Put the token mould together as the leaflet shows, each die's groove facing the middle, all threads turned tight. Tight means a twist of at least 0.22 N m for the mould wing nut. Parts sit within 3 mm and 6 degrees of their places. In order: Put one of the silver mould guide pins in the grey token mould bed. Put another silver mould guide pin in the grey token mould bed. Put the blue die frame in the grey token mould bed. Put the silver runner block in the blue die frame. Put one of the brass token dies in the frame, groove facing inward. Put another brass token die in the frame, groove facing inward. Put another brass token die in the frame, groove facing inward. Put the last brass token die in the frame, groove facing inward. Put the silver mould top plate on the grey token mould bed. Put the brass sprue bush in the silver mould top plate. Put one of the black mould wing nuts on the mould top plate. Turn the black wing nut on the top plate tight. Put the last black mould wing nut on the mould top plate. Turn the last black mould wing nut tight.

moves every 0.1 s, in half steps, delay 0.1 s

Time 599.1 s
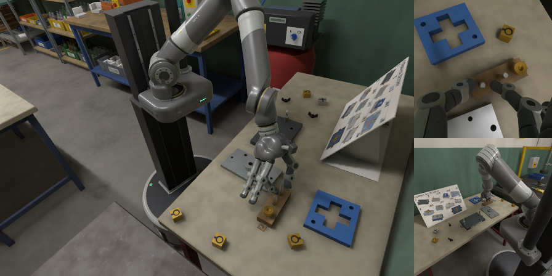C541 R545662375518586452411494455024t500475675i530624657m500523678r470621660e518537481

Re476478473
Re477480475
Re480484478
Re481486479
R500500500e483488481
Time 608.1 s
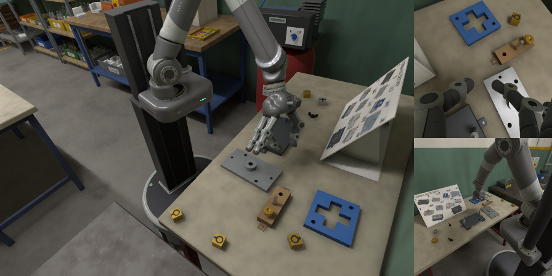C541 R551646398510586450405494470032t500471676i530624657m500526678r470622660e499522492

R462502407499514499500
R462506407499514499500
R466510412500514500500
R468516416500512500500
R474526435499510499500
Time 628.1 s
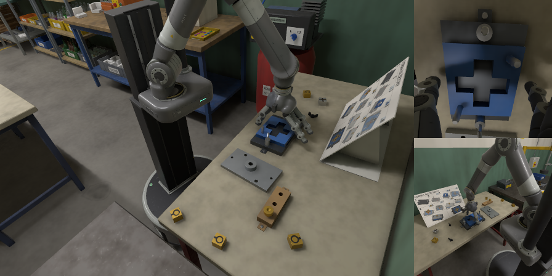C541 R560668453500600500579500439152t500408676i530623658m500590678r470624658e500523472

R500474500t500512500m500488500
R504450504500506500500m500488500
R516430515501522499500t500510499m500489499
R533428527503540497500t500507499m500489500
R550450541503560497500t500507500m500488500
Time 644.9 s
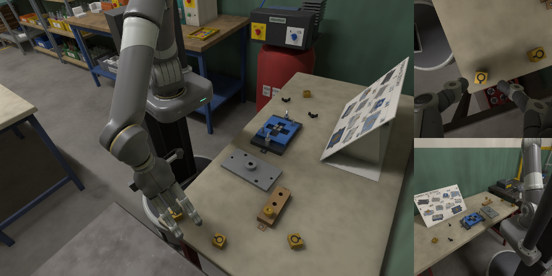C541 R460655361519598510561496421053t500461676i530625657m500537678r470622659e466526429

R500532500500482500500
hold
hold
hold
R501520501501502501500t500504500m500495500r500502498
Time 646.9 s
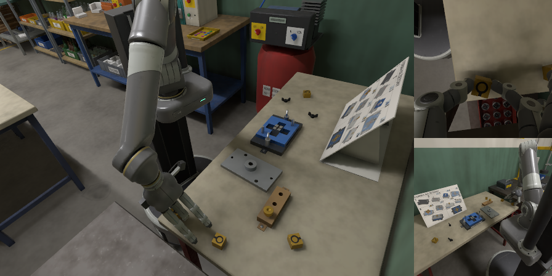C541 R463663361517598512568497427027t500473675i530612667m500523678r470611668e468529426

R580440523500518500500i500492505
R590462543500524500500i500492505r500496502
R594478553500526500500i500492505r500497502
R595486557501526501500i500493503r500497502e527478559
R595490560501526499500r500497501e525480558
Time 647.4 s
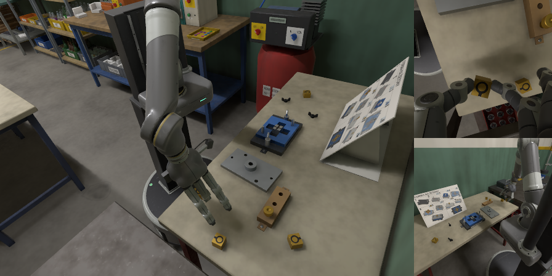C541 R486651371519598508552497415027t500473675i530600674m500523678r470604673e474520443

R593492562501526499500i500497501r500499500e517482555
R590494561501526499500i500498501r500499500
R590496561500526500500r500497501
R592498563500526500500
R590498564501526499500r500496502
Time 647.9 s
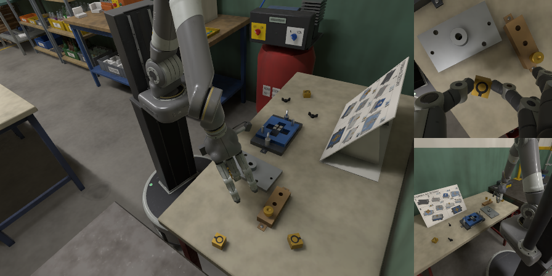C541 R512650388520598503528497404027t500473675i530595676m500523678r470600674e478516458

R584500564501526499500r500496502
R583500565500526500500
R581500567499526499500
R577502568500526497500
R573504569501526499500
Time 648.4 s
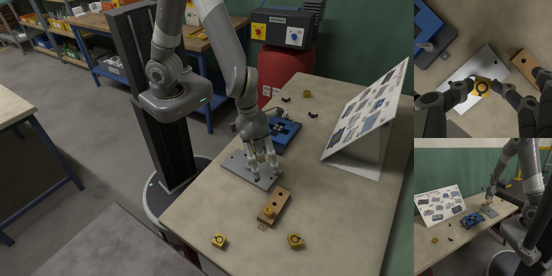C541 R538651408521598497501497400027t500473675i530595676m500523678r470595676e482515468

R570506569500524500500e529506544
R569506570500524500500
R563506573501524499500
R557510572501522499500
R553512574500520500500
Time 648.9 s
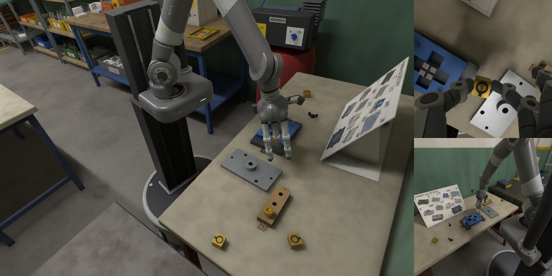C541 R554653425520598493480497402027t500473675i530595676m500523678r470595676e490517480

R547512576499520499500
R540512574499520499500
R530512567501518499500
R524512559501512499500
R512508535500506500500
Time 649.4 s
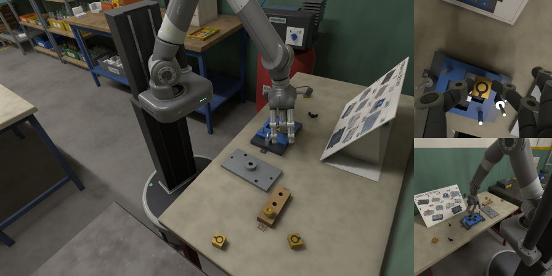C541 R566657446518598489462497408027t500473675i530595676m500523678r470595676e495520493

hold
hold
hold
hold
hold
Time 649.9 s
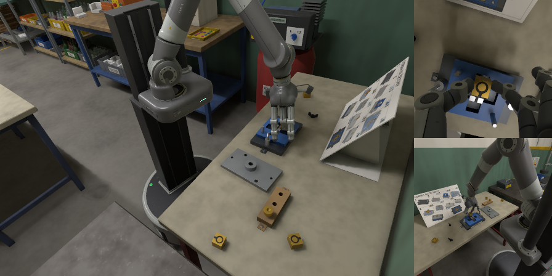C541 R567657448518598489461497408027t500473675i530595676m500523678r470595676e495521494

R500504497499506501500
R501508499497508503500
R503512500
R500512500500502500500
R497508500
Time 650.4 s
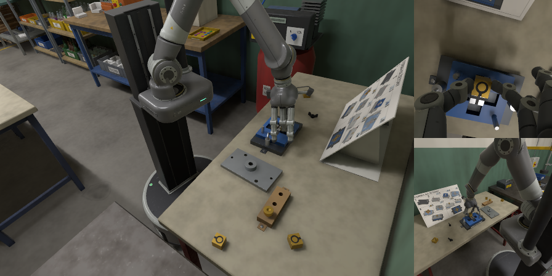C541 R567660447516598487457495410027t500473675i530595676m500523678r470595676e498522496

R496508501
R499510501
R500512500
R499512499
R497510500
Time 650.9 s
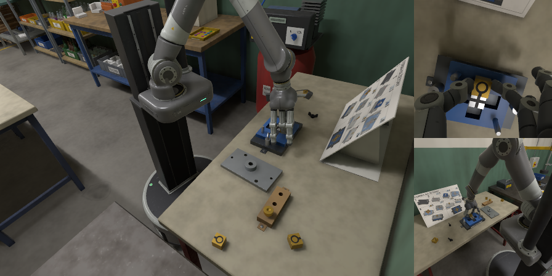C541 R567663447517598487457495410027t500473675i530595676m500523678r470595676e500524495

hold
R500502500
hold
hold
R500504500t500512496m500481493
R500506500t500503499m500495499
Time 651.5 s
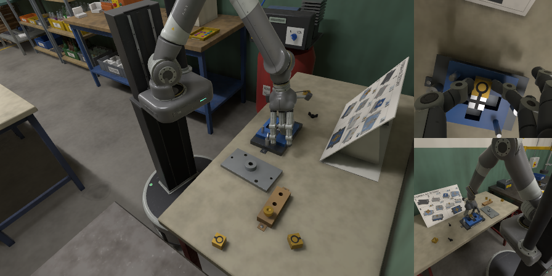C541 R567664448517598488457496410027t500473675i530595676m500523678r470595676e500524495

Rt500499500m500501500
R499502499t500497500m500501499
R500480497499500501500t500495500m500502499
R498456491499498501500t500495500m500502499
R492446461499492501500t500497500i500510495m500504500r500510495
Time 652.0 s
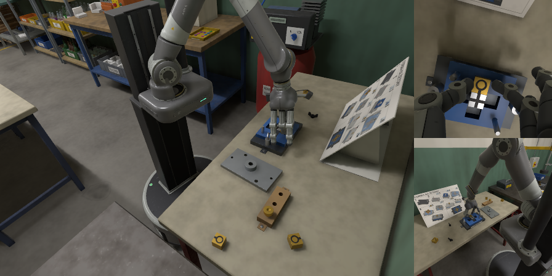C541 R567659447517598487458495409034t500469675i530595676m500527677r470595676e497522495

R487450428500484500500t500498501i500517491r500517491
R485468406500478500500i500517490m500503501r500517490
R483484397500476500500t500499501i500516489r500515490
R483494397501478501500i500514490r500511491
R483496394500478500500i500511492r500510492
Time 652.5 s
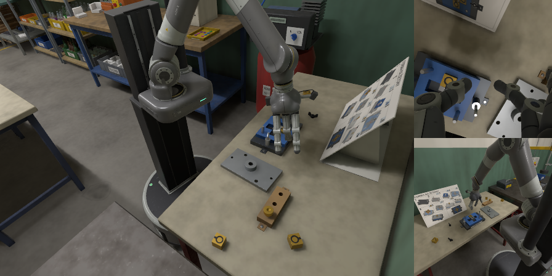C541 R562652422518598491476496403040t500467676i530618662m500531678r470618663e495520480

R481496396500476500500i500506495r500505496
R481498396500476500500
R481500396501476499500i500502498r500503497e516520437
R483500397501476499500r500502498
R483500397499476499500
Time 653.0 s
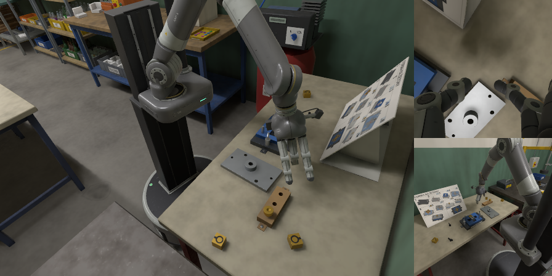C541 R558651393520598497500497400041t500467676i530622659m500531678r470623658e499525461

R483502400499478499500
R482504403500478500500
R484508404500478500500
R484510407499480499500
R482510408499480499500
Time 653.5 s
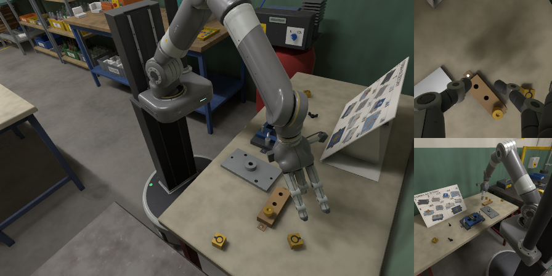C541 R553653367520598501521497402041t500467676i530623659m500531678r470624657e501534442

R485512411499480499500
R486516413499480499500
R486518416500482500500
R486520421500484500500
R488522430499484499500
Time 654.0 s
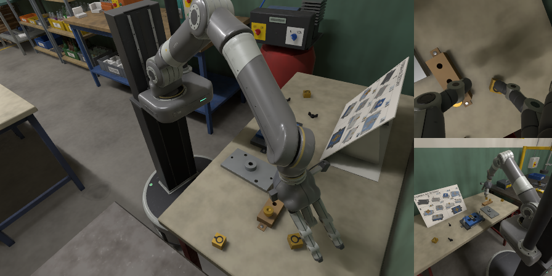C541 R549657343519598506539497408041t500467676i530623659m500531678r470624657e500550422

R490520444499488499500
R496512469499494499500
R499504490
hold
hold
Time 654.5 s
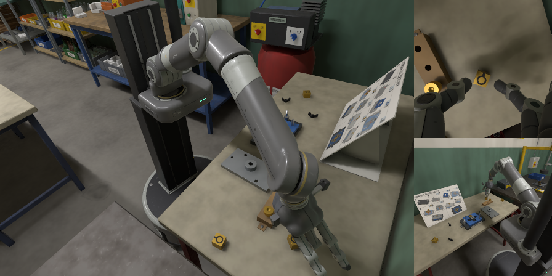C541 R548660335520598506545497411041t500467676i530623659m500531678r470624657e499556416

R499518499t500498500m500502500
R500536500500498500500
R500540500t500498500
R499532499
R500524500
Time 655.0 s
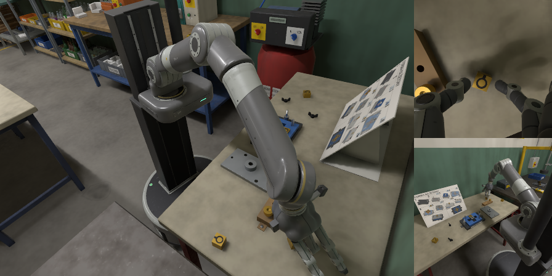C541 R548668335520598506545497411044t500465676i530623659m500533678r470624657e500560414

R501520501
hold
R499502501
hold
hold
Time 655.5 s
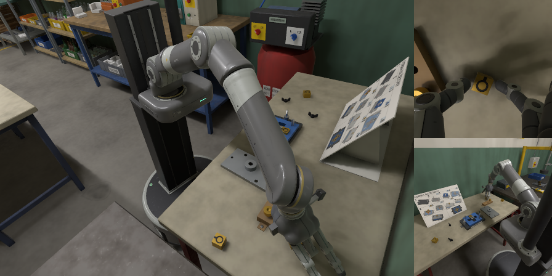C541 R548671335520598506545497411044t500465676i530623659m500533678r470624657e500561414

R501500499t500504500i500502498m500495500
R500502500t500505500m500494500
Rt500505500m500494500
Rt500505500m500494500
R500500500t500505500m500494500
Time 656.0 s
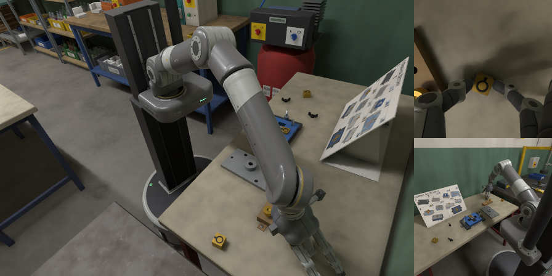C541 R548671335520598506545497411032t500471676i530622660m500526679r470624657e500561413

Rt500501500m500498499
Rt500507498i500501499m500488496r500497502
Rt500514495i500497502m500477491r500493506
Rt500519493i500494505m500471488r500492506
R500494500i500493506r500492506
R500472503t500519493i500494504m500472488r500492506
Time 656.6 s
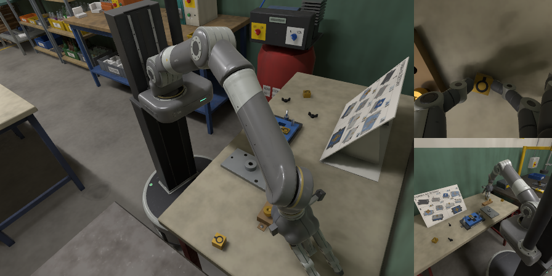C541 R548671335520598506545497411028t500472675i530615665m500523678r470617663e500561414

R500444506i500495503r500492505
R500418518500502500500i500495503r500492505
R502408536500508500500i500493504r500492505
R502426565500514500500i500493504r500492505e501422569
R504452594500518500500i500493504r500492505
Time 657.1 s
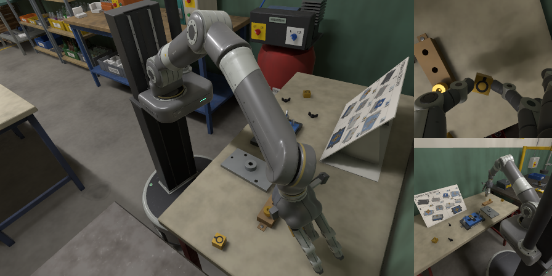C541 R548653341521598505541496409027t500473675i530606671m500523678r470605671e498546424

R506472608501520501500i500494503r500492504
R504482609501522501500
R503488608501522501500
R504490609501522501500i500496501r500497501
R504492609501520501500
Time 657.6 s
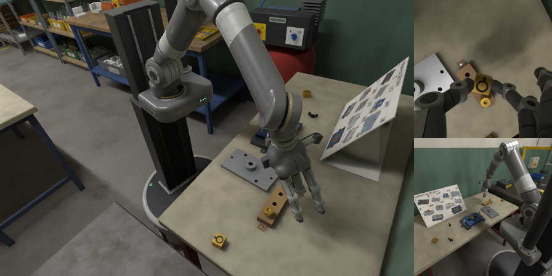C541 R549647370521598500522496402027t500473675i530598675m500523678r470596676e495527448

R504494609501520501500
R506496608501522501500
R507498609501522501500
R506500608501522501500
R504500606500520500500
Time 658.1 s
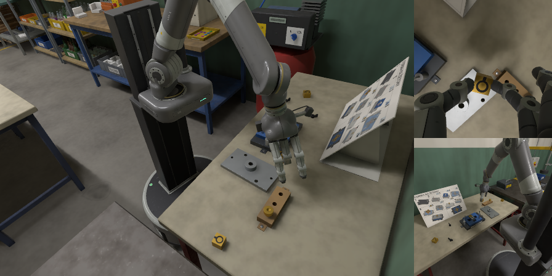C541 R551646401520598496501496400027t500473675i530595676m500523678r470594676e488517467

R503500605500520500500
R503502605503522500500
R504504604503520500500
R505506601501520501500
R505508598501520501500
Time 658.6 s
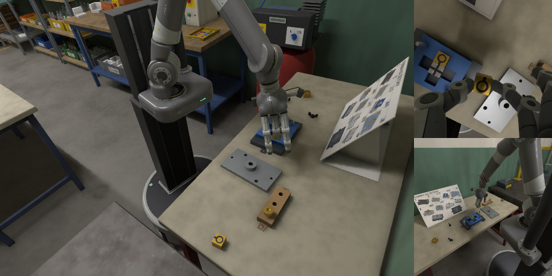C541 R552647430520598492481496402027t500473675i530595676m500523678r470594676e479513480

R505512595500520500500
R504518594500518500500
R503524587503518500500
R504534564503514500500e521510535
R502540541500508500500
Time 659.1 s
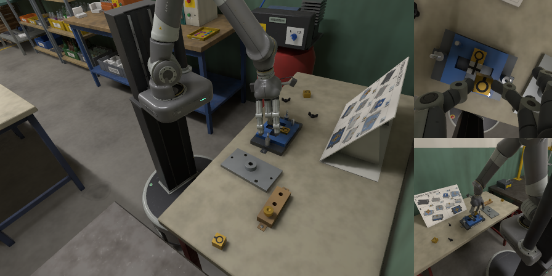C541 R553653455518598489463496407027t500473675i530595676m500523678r470594676e480513490

R502526520500504500500
hold
hold
hold
R497504503
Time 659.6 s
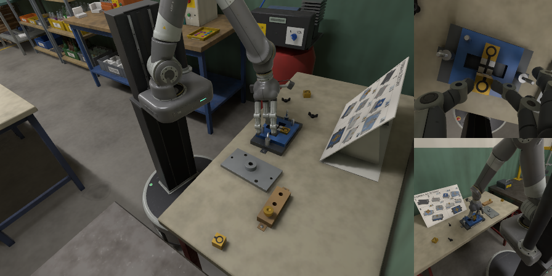C541 R553657458517598489461496408027t500473675i530595676m500523678r470594676e483514492

R494508503497502500500
R496510501
R500512500
R500510497
R501508499
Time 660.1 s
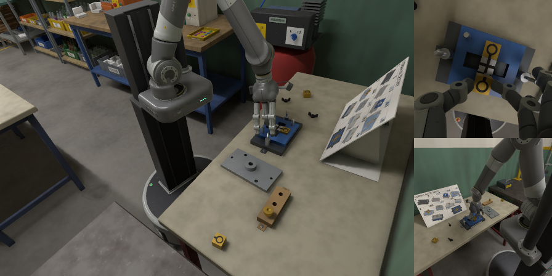C541 R552660458517598487460495408027t500473675i530595676m500523678r470594676e485516494

R500508500
R501510499
R500512500
R500512500
hold
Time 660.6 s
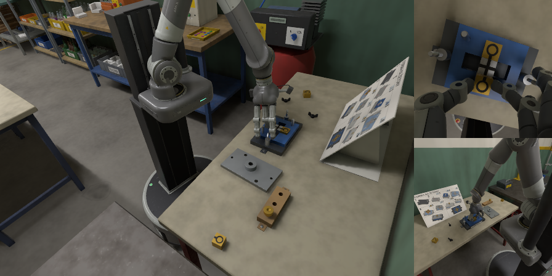C541 R553664458517598487460495408027t500473675i530595676m500523678r470594676e488517493

hold
hold
R500504500t500509497m500485495
R500506500t500501500m500499500
Rt500498500m500501500
